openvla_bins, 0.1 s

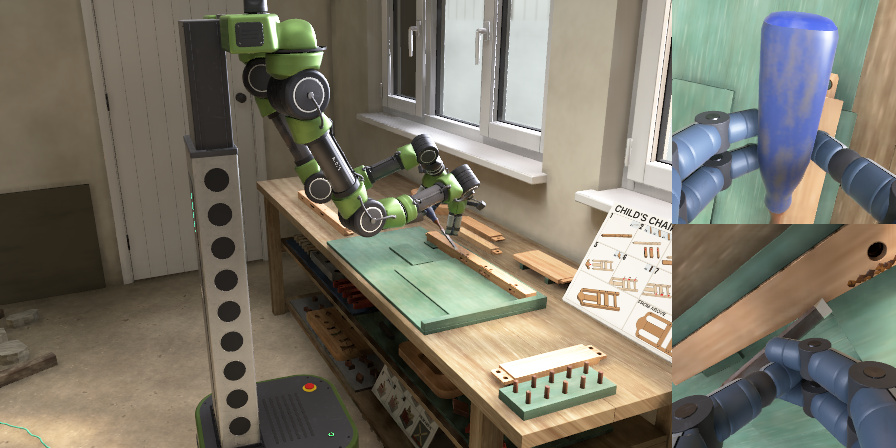R 365 24 2017, -6 83 55, -16 54 -83, 0, tips 0 2 141, 12 -2 144, -12 -2 144. L 307 -50 2126, -14 85 51, 89 -12 45, 22, tips 0 21 145, 12 -19 145, -12 -18 145. Base. Camera 774, -3 -95 -32

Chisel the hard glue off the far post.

128 130 128 128 128 128 0 128 128 128 128 128 128 128 128 128 128 129 128 128 128 128 15 128 128 128 128 128 128 128 128 128 128 128 128
